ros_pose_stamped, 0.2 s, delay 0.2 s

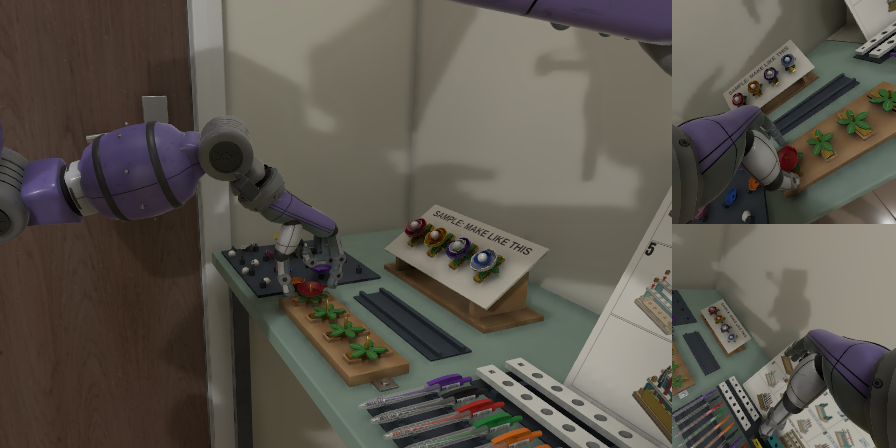R 493 -163 372, 0 0 -100, 95 30 0, 96, tips 15 -12 123, 21 106 124, 4 106 125, -13 107 122. L 461 211 38, 2 0 -100, -99 14 -2, 32, tips 15 -15 124, 15 -79 126, 7 -44 74, -10 -40 66. Base. Camera 83 -458 339, 51 82 -27, 85 -53 1
right_pose: {position: {x: 0.4932, y: -0.1629, z: 0.3718}, orientation: {x: 0.591, y: 0.807, z: -0.001, w: 0.001}}
right_gripper: {position: 0.0960}
right_thumb: {thumb_x: 0.0150, thumb_y: -0.0120, thumb_z: 0.1231}
right_index: {index_x: 0.0211, index_y: 0.1057, index_z: 0.1242}
right_middle: {middle_x: 0.0040, middle_y: 0.1062, middle_z: 0.1253}
right_ring: {ring_x: -0.0125, ring_y: 0.1067, ring_z: 0.1216}
left_pose: {position: {x: 0.4613, y: 0.2109, z: 0.0376}, orientation: {x: -0.656, y: 0.755, z: -0.007, w: 0.006}}
left_gripper: {position: 0.0316}
left_thumb: {thumb_x: 0.0149, thumb_y: -0.0149, thumb_z: 0.1244}
left_index: {index_x: 0.0148, index_y: -0.0793, index_z: 0.1257}
left_middle: {middle_x: 0.0066, middle_y: -0.0438, middle_z: 0.0739}
left_ring: {ring_x: -0.0101, ring_y: -0.0403, ring_z: 0.0656}
base: {forward: 0.0000, left: 0.0000, turn_left: 0.000}

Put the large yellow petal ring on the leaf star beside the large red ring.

right_pose: {position: {x: 0.4930, y: -0.1631, z: 0.3719}, orientation: {x: 0.591, y: 0.807, z: -0.001, w: 0.001}}
right_thumb: {thumb_x: 0.0149, thumb_y: -0.0119, thumb_z: 0.1231}
left_pose: {position: {x: 0.4630, y: 0.2156, z: 0.0522}, orientation: {x: -0.662, y: 0.749, z: -0.007, w: 0.006}}
left_gripper: {position: 0.0321}
left_thumb: {thumb_x: 0.0151, thumb_y: -0.0150, thumb_z: 0.1244}
left_index: {index_x: 0.0149, index_y: -0.0790, index_z: 0.1257}
left_middle: {middle_x: 0.0066, middle_y: -0.0438, middle_z: 0.0742}
left_ring: {ring_x: -0.0100, ring_y: -0.0404, ring_z: 0.0654}
base: {forward: 0.0001, left: 0.0001, turn_left: 0.000}
